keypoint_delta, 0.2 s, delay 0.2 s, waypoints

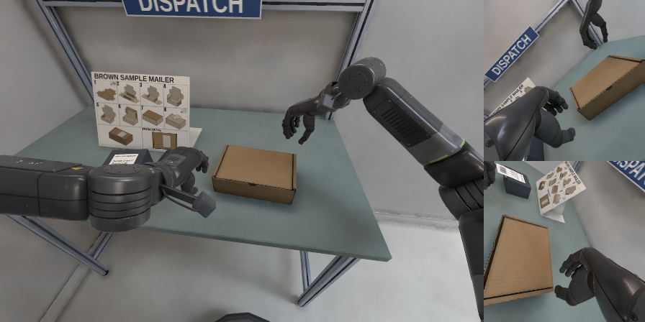R 161 337 462, 0 100 1, -71 0 71, 26, tips 15 26 124, 21 67 125, 4 68 125, -13 68 122, -27 70 109. L -105 349 306, 4 94 34, -25 34 -91, 40, tips 15 -19 124, 21 -74 125, 4 -75 125, -12 -75 122, -28 -77 109. Base. Head -4 40. Camera 493, 0 69 73, 100 0 0

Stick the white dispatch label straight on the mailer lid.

R500501501503499496497500502t500500500i500500500m500500500r500500500l500500500 L500501503499501494501499503t500500500i500499500m500500500r500501500l500500500 B496499509 E502500
